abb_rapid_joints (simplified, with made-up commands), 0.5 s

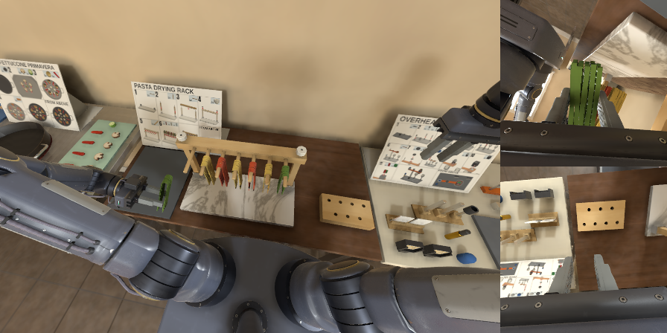R joints 64 7 57 81 -25 92 -9, 386 -398 372, 0 0 -100, 0 100 0, 30. L joints 71 31 12 103 18 90 -134, 249 349 151, 1 -93 -36, 93 14 -34, 37. Torso joints 530. Base. Camera 42 12 732, 55 9 -83, 16 -99 0
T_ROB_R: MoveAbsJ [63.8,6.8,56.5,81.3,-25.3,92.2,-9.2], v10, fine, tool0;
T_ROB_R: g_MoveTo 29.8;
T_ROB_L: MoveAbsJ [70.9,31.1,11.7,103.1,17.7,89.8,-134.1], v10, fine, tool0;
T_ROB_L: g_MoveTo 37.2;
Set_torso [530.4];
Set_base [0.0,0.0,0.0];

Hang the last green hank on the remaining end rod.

T_ROB_R: MoveAbsJ [63.9,6.7,56.5,81.3,-25.3,92.2,-9.3], v10, fine, tool0;
T_ROB_L: MoveAbsJ [70.4,42.4,18.9,108.3,25.7,90.3,-152.6], v200, fine, tool0;
T_ROB_L: g_MoveTo 32.4;
Set_base [0.0,0.1,0.0];
